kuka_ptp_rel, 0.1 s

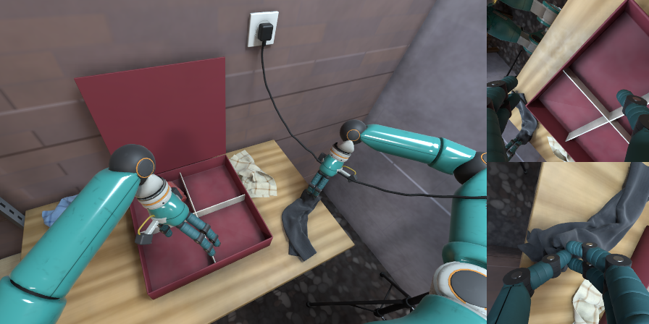R joints 99 94 -67 104 119 -77 -75, 483 -290 798, -10 36 -93, -26 89 38, 0, tips 0 -5 144, 12 6 146, -12 6 146. L joints 120 67 -66 92 122 -101 -86, 486 144 906, -31 -22 -93, 76 54 -38, 120, tips 0 70 145, 12 -68 146, -12 -68 146. Torso joints 303. Base. Camera 252 190 1447, 53 -39 -75, -51 -85 8

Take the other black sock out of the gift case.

R: PTP_REL {A1 -0.15, A2 0.04, A3 -0.13, A4 -0.03, A5 -0.73, A6 -0.01, A7 -0.04}
L: GRIP(119.9)
